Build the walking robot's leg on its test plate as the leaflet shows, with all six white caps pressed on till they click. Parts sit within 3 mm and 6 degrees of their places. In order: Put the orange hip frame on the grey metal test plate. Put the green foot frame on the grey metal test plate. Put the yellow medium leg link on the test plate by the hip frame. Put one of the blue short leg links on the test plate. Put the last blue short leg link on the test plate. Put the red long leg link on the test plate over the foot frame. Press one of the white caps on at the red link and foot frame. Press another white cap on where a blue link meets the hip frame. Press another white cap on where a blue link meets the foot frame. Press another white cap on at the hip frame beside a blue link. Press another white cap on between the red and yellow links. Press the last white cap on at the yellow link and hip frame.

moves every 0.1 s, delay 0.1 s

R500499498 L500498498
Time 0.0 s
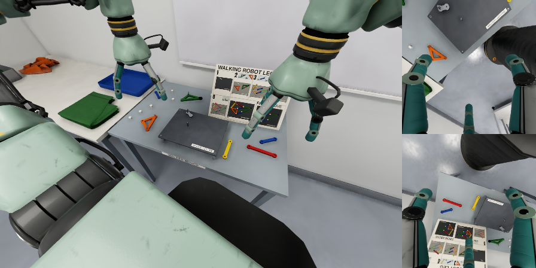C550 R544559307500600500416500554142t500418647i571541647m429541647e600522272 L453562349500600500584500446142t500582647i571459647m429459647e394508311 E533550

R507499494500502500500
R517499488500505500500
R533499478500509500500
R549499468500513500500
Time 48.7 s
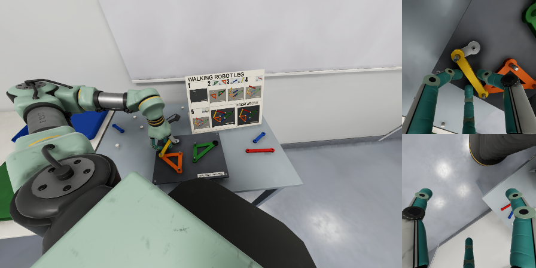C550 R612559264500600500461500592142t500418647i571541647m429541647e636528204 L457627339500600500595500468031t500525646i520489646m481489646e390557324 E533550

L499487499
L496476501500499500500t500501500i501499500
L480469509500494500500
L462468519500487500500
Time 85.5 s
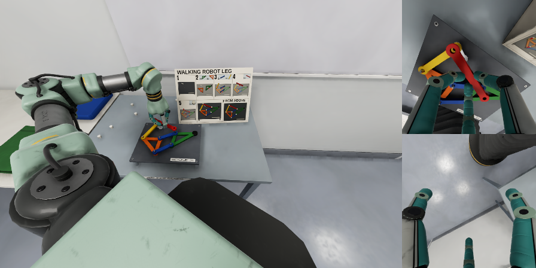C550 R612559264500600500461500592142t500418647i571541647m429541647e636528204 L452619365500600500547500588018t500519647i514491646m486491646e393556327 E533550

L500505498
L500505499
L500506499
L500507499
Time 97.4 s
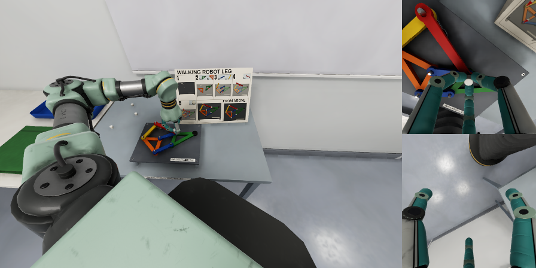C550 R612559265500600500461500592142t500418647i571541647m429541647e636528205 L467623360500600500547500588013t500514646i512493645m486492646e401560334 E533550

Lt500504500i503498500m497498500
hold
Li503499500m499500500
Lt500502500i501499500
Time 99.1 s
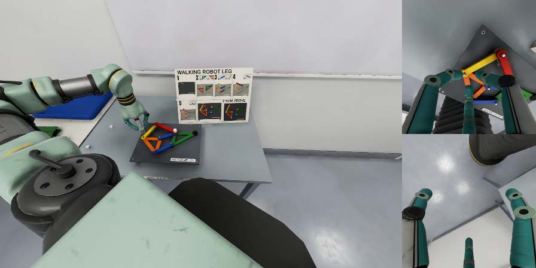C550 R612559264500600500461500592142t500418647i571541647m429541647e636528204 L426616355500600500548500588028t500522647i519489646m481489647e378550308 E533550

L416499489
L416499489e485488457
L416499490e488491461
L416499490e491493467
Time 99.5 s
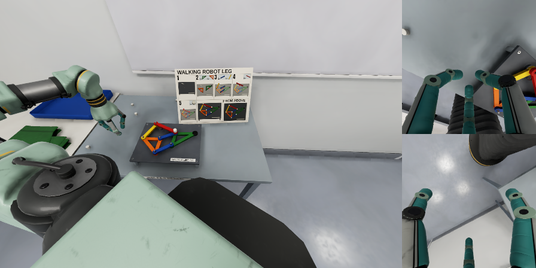C550 R612559264500600500461500592142t500418647i571541647m429541647e636528205 L400616352501600500548500588028t500522647i519489646m481489647e370545291 E533550

L416501490e494493475
L416506490e496496482
L418513490e498500491
L426525491500500501500e499508498
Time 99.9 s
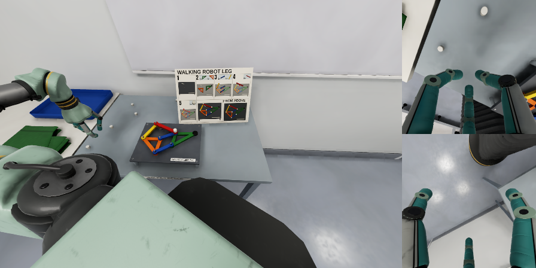C550 R612559265500600500461500592142t500418647i571541647m429541647e636528205 L373617350501600500547500588028t500522647i519489646m481489647e368543282 E533550

L437534492e500514504
L457538494e500518509
L474535496
L488524497
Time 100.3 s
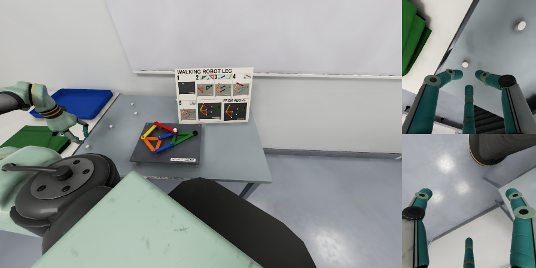C550 R612559265500600500461500592142t500418647i571541647m429541647e637528205 L355628348501600500547500588028t500522647i519489646m481489647e368546282 E533550

hold
L499504498
hold
hold
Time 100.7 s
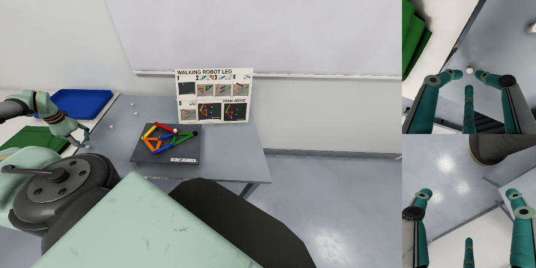C550 R612559265500600500461500592142t500418647i571541647m429541647e637528205 L352633347500600500547500588028t500522647i519489646m481489647e368549283 E533550

hold
L501504500
L501509500
L501515500
L501519500
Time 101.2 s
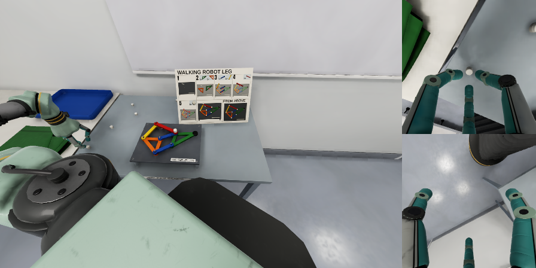C550 R612559265500600500461500592142t500418647i571541647m429541647e637528205 L353635348500600500547500588028t500522647i519489646m481489647e368550284 E533550

L501520499
L500518499
L500513499
L500508499
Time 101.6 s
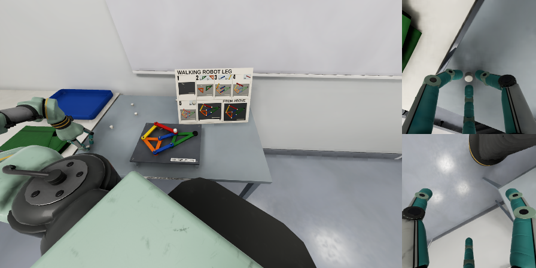C550 R612559265500600500461500592142t500418647i571541647m429541647e637528205 L353642348500600500547500588028t500522647i519489646m481489647e369552286 E533550

hold
hold
hold
Lt500495500i496502500m504502500
hold
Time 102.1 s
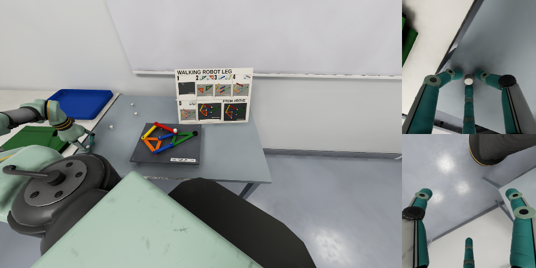C550 R612559265500600500461500592142t500418647i571541647m429541647e637528205 L353643348500600500547500588028t500522647i519489646m481489647e369553287 E533550

Lt500495500i496502500m504502500
Lt500495500i496502500m505503500
Lt500495500i496502500
Lt500495500i496503500m505503500
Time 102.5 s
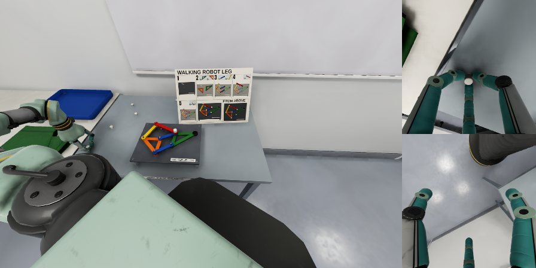C550 R612559265500600500461500592142t500418647i571541647m429541647e636528205 L353643348500600500547500588018t500516647i515491647m485491647e369553287 E533550

L500500498t500499499i499501499m501501499
Lt500494496i492505495m508505495
Lt500488494i485508491m515508491
Lt500485492i481510488m519510488
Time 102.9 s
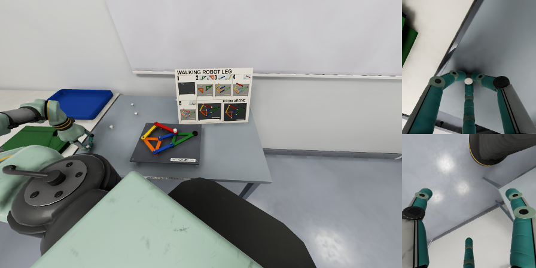C550 R612559265500600500461500592142t500418647i571541647m429541647e636528205 L353643348500600500547500588013t500514646i513493646m487493646e369553287 E533550

Li482510489
hold
hold
L500490499t500487493
L501479499
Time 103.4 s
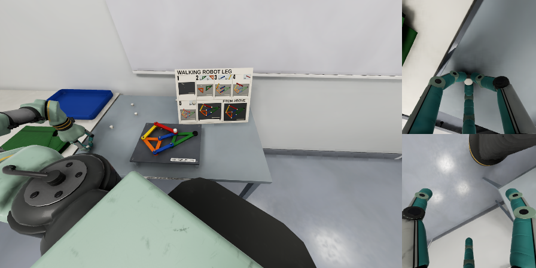C550 R612559265500600500461500592142t500418647i571541647m429541647e637528205 L353643348500600500547500588011t500512646i512493646m488493646e369553287 E533550

L505461499e497488489
L511447499e497482485
L526439499e497479484
L543440500
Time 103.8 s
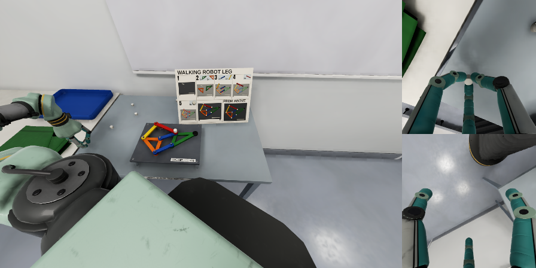C550 R612559265500600500461500592142t500418647i571541647m429541647e637528204 L354634348500600500547500588011t500512646i512493646m488493646e368550283 E533550

L561451501
L574466501
L581480501e502495507
L584490501e504503518
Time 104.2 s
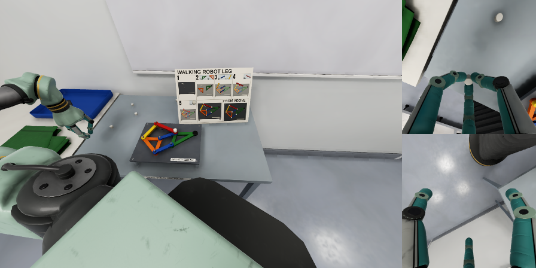C550 R612559265500600500461500592142t500418647i571541647m429541647e637528205 L367619349500600500547500588011t500512646i512493646m488493646e368543280 E533550

L586495501e505508524
L586497501e508509532
L587498500e511511539
L587499500e514514545
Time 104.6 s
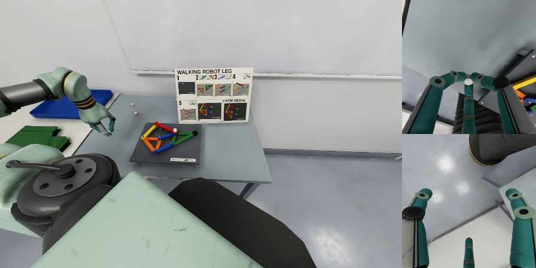C550 R612559265500600500461500592142t500418647i571541647m429541647e636528205 L397616350500600500547500588011t500512646i512493646m488493646e369544286 E533550

L587499500
L586498501
L584499501
L579500500
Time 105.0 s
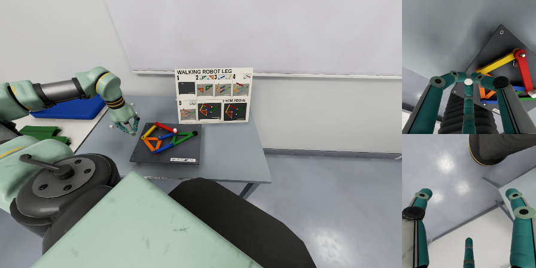C550 R612559265500600500461500592142t500418647i571541647m429541647e636528205 L424616350500600500547500588011t500512646i512493646m488493646e374548302 E533550

L564506500
L546511499
L526510499
L513506498i482509489m518511489
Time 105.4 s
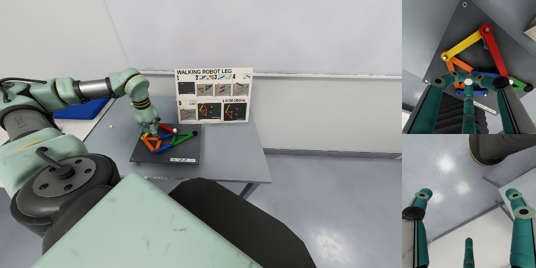C550 R612559264500600500461500592142t500418647i571541647m429541647e636528204 L444617351499600500547500588011t500512646i512493646m488493646e384553318 E533550

hold
hold
hold
hold
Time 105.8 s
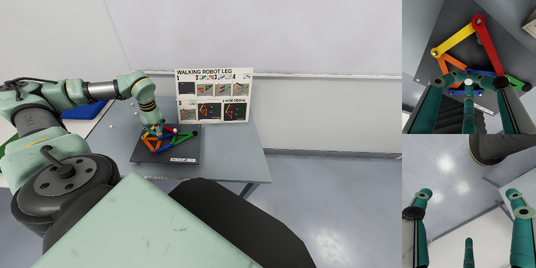C550 R612559264500600500461500592142t500418647i571541647m429541647e636528204 L449619351500600500547500588011t500512646i512493646m487493646e386554320 E533550

L500501499
L500504499
L500507499
L500509499
L499508499
